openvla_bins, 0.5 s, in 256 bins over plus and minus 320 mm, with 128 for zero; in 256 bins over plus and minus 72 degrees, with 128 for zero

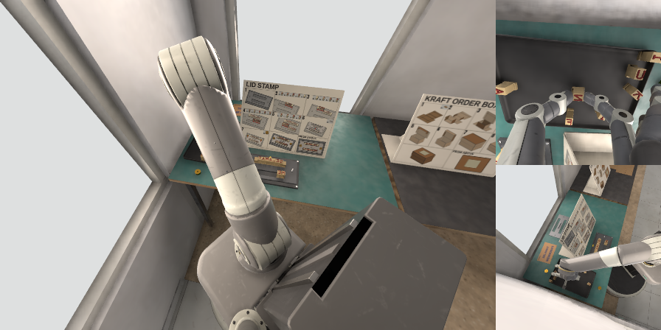R -177 -173 902, 0 58 81, 20 -80 57, 17, tips 0 -21 176, 30 124 158, 0 18 178, -30 124 158. Base. Head -42 54. Camera 678, 0 -59 -81

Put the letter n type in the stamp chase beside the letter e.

130 129 107 127 128 128 1 128 130 127 128 123 131 128 125 127 128 123 131 128 128 128 128 128
